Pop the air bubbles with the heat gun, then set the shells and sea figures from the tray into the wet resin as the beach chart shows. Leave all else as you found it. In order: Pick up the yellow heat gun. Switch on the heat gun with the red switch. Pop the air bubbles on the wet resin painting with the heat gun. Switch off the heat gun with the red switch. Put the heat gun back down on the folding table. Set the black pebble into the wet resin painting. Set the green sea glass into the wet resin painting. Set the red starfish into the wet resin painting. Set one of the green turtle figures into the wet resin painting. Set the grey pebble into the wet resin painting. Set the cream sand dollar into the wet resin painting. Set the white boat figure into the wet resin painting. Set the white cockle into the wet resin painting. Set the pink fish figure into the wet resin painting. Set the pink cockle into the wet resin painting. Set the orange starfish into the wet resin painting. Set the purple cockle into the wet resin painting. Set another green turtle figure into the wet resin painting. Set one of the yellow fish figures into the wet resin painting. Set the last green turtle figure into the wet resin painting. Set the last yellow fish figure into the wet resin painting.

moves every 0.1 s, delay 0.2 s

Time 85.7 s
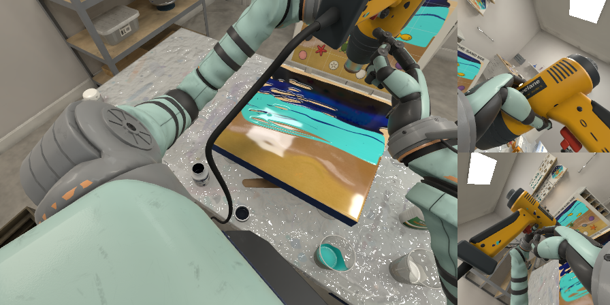C557 R543549313426485565566502575000t527565579i525596601m505534554e585605217 L563542341551488415415510448064t511499605i516421606m502425607e467593339 E548555

R520511480496500495500i500498501 L494502503502501505500t513465497
R522510483494500493500 L489506506505501506500
R523510486492500491500 L485510507507502508500
R523509487492500490500 L482513509509502510500
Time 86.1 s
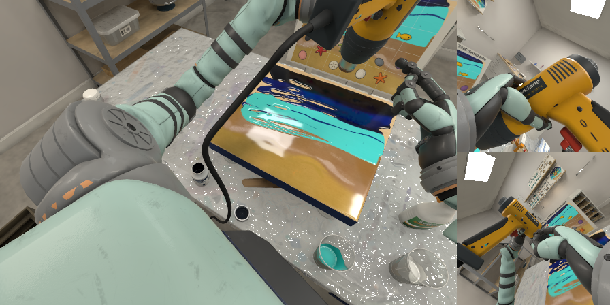C557 R550554305425493566566501575000t527565579i524593602m505534554e592603208 L561544343550493414414509449064t510499605i516421606m502425607e466592340 E548555

R524509487492500489500 L480514511511502511500e487489506
R524509485491500489500 L480516510511503511500
R523508484491500490500 L481517510511503511500
R523508485491500490500 L480517511511503511500
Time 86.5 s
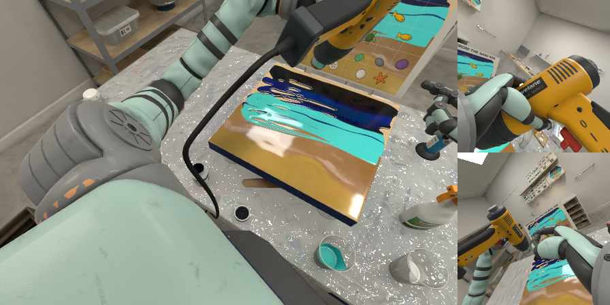C557 R563561299426515566567501574000t527565579i524592602m505534554e608588193 L552553348546516413412505454064t510499605i516421606m502425607e458588342 E548555

R523509486491500490500 L478517511511503511500
R523509486491501490500 L476517511512504511500
R524509486491501489500 L475517510512504511500
R524509487491500489500 L475518510512504510500
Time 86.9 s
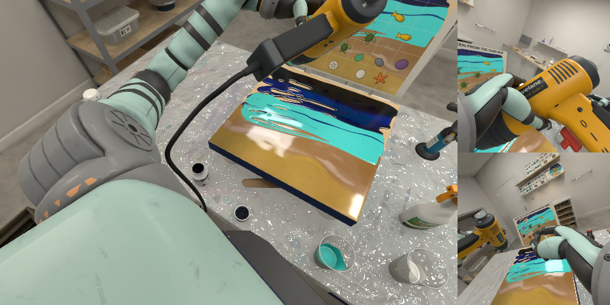C557 R573566293431535563567501574000t527565579i524592602m505534554e614573182 L542563354539538416409501458064t510499605i516421606m501425607e450582345 E548555

R524509487491500490500 L475519511512505509500
R524509486491500490500 L472520511512506509500
R524509485491500490500 L469519511512506508500
R521510486492500489500 L468518511511507507500t512466498
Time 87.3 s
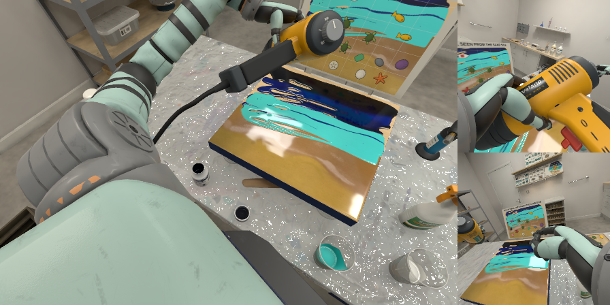C557 R585571288438554557568500574000t527565579i524592602m505534554e617561175 L530573360527558423406497465063t511499605i516421606m501425607e443578345 E548555

R518510487492500489500 L467518511511507506500
R514511487491500490500 L467519510511507506500
R510511487491499490500 L467520509510507506500
R508512487491499489500 L467520508510508505500t510466498
